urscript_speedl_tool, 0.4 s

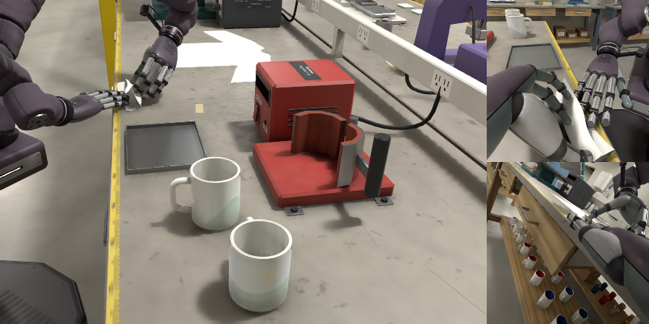R -367 547 1072, 10 89 44, 42 -43 80, 32, tips 61 118 83, 27 159 110, 4 171 116, -19 161 112, -42 135 97. L -270 453 1169, -59 78 -23, -25 9 96, 63, tips 15 7 140, 21 -92 141, 4 -50 141, -12 -92 136, -28 -94 121. Camera 1366, 1 50 87, 100 -3 0

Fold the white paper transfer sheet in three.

speedl(in_tool([0.000, -0.045, -0.022, 0.00, 0.00, 0.00]), a=5) # right
rq_move(183) # right
set_thumb([0.000, 0.000, 0.000]) # right
set_index([0.000, 0.000, 0.000]) # right
set_middle([0.000, 0.000, 0.000]) # right
set_ring([0.000, 0.000, 0.000]) # right
set_little([0.002, 0.003, -0.002]) # right
speedl(in_tool([0.001, -0.001, 0.006, -0.03, -0.15, -0.02]), a=5) # left
rq_move(114) # left
set_thumb([0.000, 0.000, 0.000]) # left
set_index([0.000, 0.000, 0.000]) # left
set_middle([0.000, 0.000, 0.000]) # left
set_ring([0.000, 0.000, 0.000]) # left
set_little([0.000, 0.000, 0.000]) # left
